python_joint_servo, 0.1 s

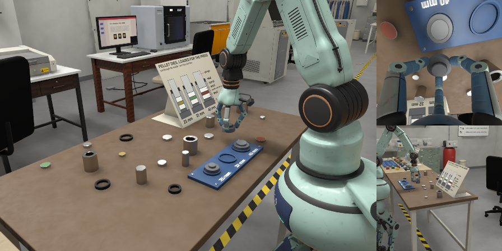R joints 57 18 127 12 31 -81, 192 -321 82, 0 0 -100, 97 24 0, 45, tips 0 -31 146, 27 15 146, -26 14 146. Torso joints 282. Base. Camera 311 693 511, 3 -92 -39, -100 -3 0
arm.servo_j([0.999, 0.315, 2.219, 0.210, 0.545, -1.415])
arm.gripper.move(0.045)
arm.move_thumb(0.000, -0.031, 0.146)
arm.move_index(0.027, 0.015, 0.146)
arm.move_middle(-0.026, 0.014, 0.146)
torso.move(0.282)
base.move(0.000, 0.000, 0.000)

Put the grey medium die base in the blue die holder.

arm.servo_j([0.898, 0.264, 2.320, 0.227, 0.491, -1.336])
arm.gripper.move(0.030)
arm.move_thumb(0.000, -0.011, 0.138)
arm.move_index(0.002, 0.001, 0.134)
arm.move_middle(-0.002, 0.001, 0.134)
